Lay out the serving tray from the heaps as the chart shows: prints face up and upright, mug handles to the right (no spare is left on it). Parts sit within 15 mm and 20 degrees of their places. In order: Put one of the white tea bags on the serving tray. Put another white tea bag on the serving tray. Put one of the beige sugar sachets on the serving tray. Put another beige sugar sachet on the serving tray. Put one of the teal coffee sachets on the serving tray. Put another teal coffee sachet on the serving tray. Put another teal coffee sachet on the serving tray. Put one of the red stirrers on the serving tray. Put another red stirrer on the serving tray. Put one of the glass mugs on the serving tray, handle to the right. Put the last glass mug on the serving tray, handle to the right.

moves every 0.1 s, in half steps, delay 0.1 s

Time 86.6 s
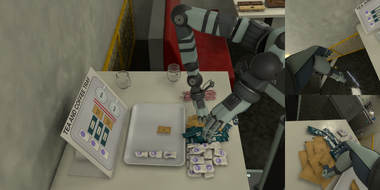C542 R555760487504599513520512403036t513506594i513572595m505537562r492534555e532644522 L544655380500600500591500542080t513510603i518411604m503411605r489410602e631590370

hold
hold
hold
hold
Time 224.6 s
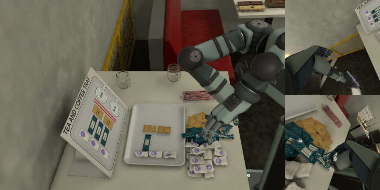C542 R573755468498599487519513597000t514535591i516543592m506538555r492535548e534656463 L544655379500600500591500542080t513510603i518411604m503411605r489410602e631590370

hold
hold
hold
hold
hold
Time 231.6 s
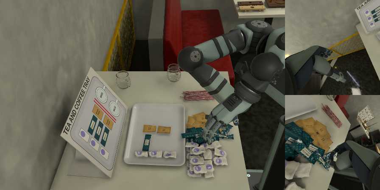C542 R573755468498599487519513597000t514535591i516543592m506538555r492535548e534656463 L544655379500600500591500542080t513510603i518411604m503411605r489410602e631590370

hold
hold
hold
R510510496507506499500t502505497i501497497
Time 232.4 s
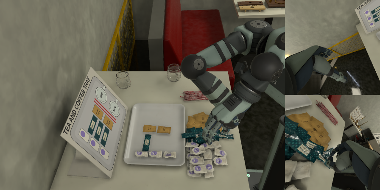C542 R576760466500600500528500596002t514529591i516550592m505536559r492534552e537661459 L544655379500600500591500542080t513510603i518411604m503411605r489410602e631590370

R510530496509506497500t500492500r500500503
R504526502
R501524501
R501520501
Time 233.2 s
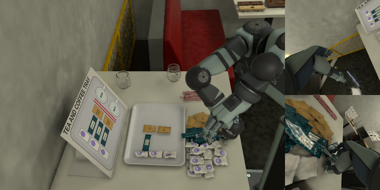C542 R578769465502600505532494594018t514518591i514561591m505536562r492534556e541671455 L544655379500600500591500542080t513510603i518411604m503411605r489410602e631590370

Rt500505499i500495500
Rt500505500
Ri500495500
R501500501i500495500
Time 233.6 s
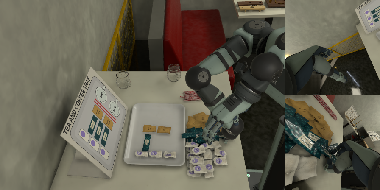C542 R578769466502600505532494594012t514522590i514557591m505536562r492534556e541671455 L545655379500600500591500542080t513510603i518411604m503411605r489410602e631590370

Ri500495500
Rt501501500i501495500
Rt501503500i501495500
Ri501495500
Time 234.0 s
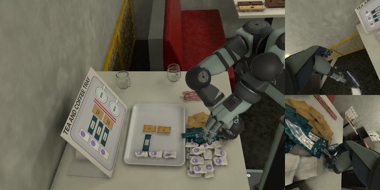C542 R578769465502600505532494594008t514524591i515552592m505536562r492534556e541671455 L544655379500600500591500542080t513510603i518411604m503411605r489410602e631590370

Rt500504500i500495500
Ri500495500
Rt500503500i501495500
Rt500503500i501495500
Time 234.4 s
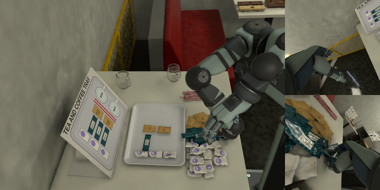C542 R578769465502600505532494594001t515528591i515547592m505536562r492534556e541671455 L544655379500600500591500542080t513510603i518411604m503411605r489410602e631590370

Rt500504499i501495499
Rt500505500i501495499
Ri501495498
Rt500505500i500496498
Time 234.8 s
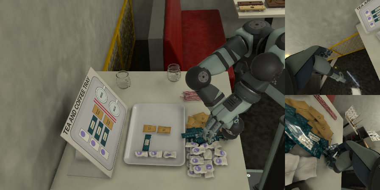C542 R578769466502600505532494594000t514530591i517543592m505536562r492534556e541671455 L545655379500600500591500542080t513510603i518411604m503411605r489410602e631590370

Rt500502498i499497498
Rt501505497i500495497m500500498r500500498
R501496501i501494496m500500497
R501488501r500500497
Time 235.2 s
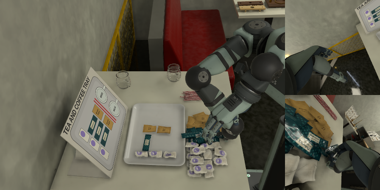C542 R578769466502600505532494594000t514531591i516542592m505536561r492534555e541671455 L544655379500600500591500542080t513510603i518411604m503411605r489410602e631590370

R501482501m500500497
R501478501r500500498
R501470501m500500497r500500498
R501458501r500500498
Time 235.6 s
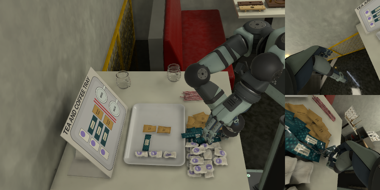C542 R578765465502600505532494594000t514531591i516542592m505537558r492534552e540668455 L544655379500600500591500542080t513510603i518411604m503411605r489410602e631590370

R500456503m500500497r500500498
R500462503r500500498
R501474501m500501498r500501498
hold
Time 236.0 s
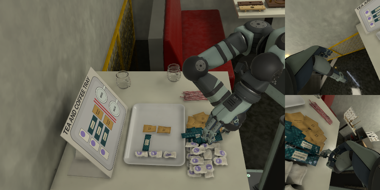C542 R578756466502600505532495594000t514531591i516542592m505537555r492534550e538662457 L545655379500600500591500542080t513510603i518411604m503411605r489410602e631590370

R501496501
Rr500501499
hold
hold
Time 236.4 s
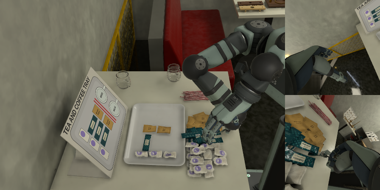C542 R578756466502600505532494594000t514531591i516542592m505538554r492535548e538660457 L544655379500600500591500542080t513510603i518411604m503411605r489410602e631590370

hold
hold
hold
hold
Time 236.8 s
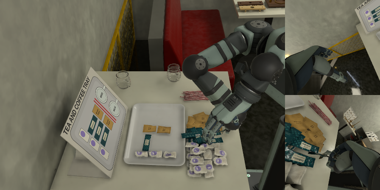C542 R578756466502600505532494594000t514531591i516542592m505538554r492536548e538660457 L544655379500600500591500542080t513510603i518411604m503411605r489410602e631590370

hold
hold
hold
hold
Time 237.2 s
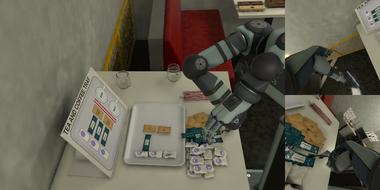C542 R578756466502600505532494594000t514531591i516542592m505538554r492536548e538660457 L544655379500600500591500542080t513510603i518411604m503411605r489410602e631590370

hold
hold
hold
hold
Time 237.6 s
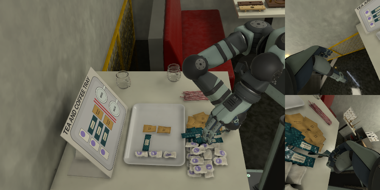C542 R578756466502600505532494594000t514531591i516542592m505538554r492536548e538660457 L544655379500600500591500542080t513510603i518411604m503411605r489410602e631590370

hold
hold
hold
hold
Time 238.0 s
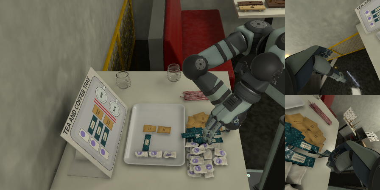C542 R578756466502600505532494594000t514531591i516542592m505538554r492536548e538660457 L544655379500600500591500542080t513510603i518411604m503411605r489410602e631590370

hold
hold
hold
hold
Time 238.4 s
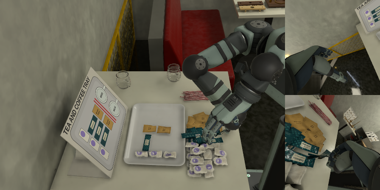C542 R578756466502600505532494594000t514531591i516542592m505538554r492536548e538660457 L544655379500600500591500542080t513510603i518411604m503411605r489410602e631590370

hold
hold
hold
hold
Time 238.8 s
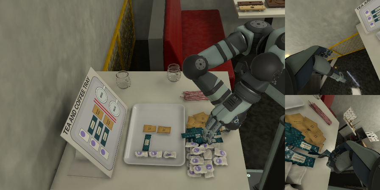C542 R578756466502600505532494594000t514531591i516542592m505538554r492536548e538660457 L544655379500600500591500542080t513510603i518411604m503411605r489410602e631590370

hold
hold
hold
hold
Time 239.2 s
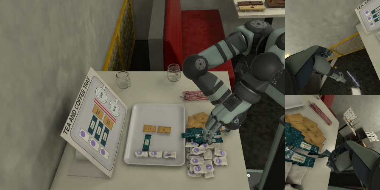C542 R578756466502600505532494594000t514531590i516542592m505538554r492536548e538660457 L544655379500600500591500542080t513510603i518411604m503411605r489410602e631590370

hold
hold
hold
hold
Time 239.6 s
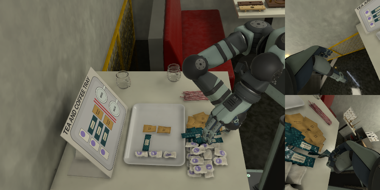C542 R578756466502600505532494594000t514531590i516542592m505538554r492536548e538660457 L544655379500600500591500542080t513510603i518411604m503411605r489410602e631590370

hold
hold
hold
hold
